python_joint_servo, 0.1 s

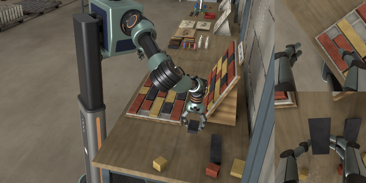R joints -38 70 118 55 -65 72, 285 -426 941, 0 0 -100, 73 -68 0, 43, tips 0 -30 145, 12 30 147, -12 30 146. L joints -16 9 132 -1 -92 102, 400 290 1010, 39 14 -91, 16 -98 -8, 102, tips 0 60 146, 12 -59 147, -12 -59 147. Torso joints 879. Base. Camera -507 -1366 1791, 39 78 -48, 89 -45 0
right.servo_j([-0.662, 1.224, 2.056, 0.954, -1.134, 1.257])
right.gripper.move(0.043)
right.move_thumb(0.000, -0.030, 0.145)
right.move_index(0.012, 0.030, 0.147)
right.move_middle(-0.012, 0.030, 0.146)
left.servo_j([-0.286, 0.156, 2.301, -0.019, -1.612, 1.781])
left.gripper.move(0.102)
left.move_thumb(0.000, 0.060, 0.146)
left.move_index(0.012, -0.059, 0.147)
left.move_middle(-0.012, -0.059, 0.147)
torso.move(0.879)
base.move(0.000, 0.000, 0.000)

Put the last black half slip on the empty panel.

right.servo_j([-0.643, 1.126, 2.112, 0.877, -1.223, 1.268])
right.gripper.move(0.029)
right.move_thumb(0.000, -0.002, 0.135)
right.move_index(0.012, 0.007, 0.140)
right.move_middle(-0.012, 0.008, 0.140)
left.servo_j([-0.286, 0.157, 2.301, -0.018, -1.612, 1.782])
left.move_thumb(0.000, 0.059, 0.145)
